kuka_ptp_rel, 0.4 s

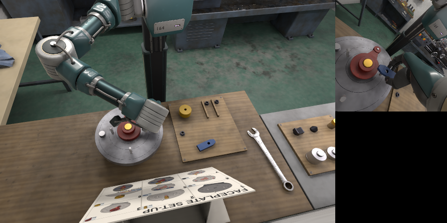R joints 89 43 -99 89 121 -104 -127, 446 -173 121, -3 3 -100, -99 10 4, 23, tips 16 29 123, 24 67 125, 7 67 125, -10 43 56, -22 41 51. Torso joints 748. Base. Camera 840 -230 734, -55 19 -82, 30 95 2

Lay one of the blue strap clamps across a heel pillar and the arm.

PTP_REL {A1 -2.16, A2 -0.25, A3 -0.17, A4 -0.80, A5 -1.49, A6 1.57, A7 -1.15}
GRIP(8.5)
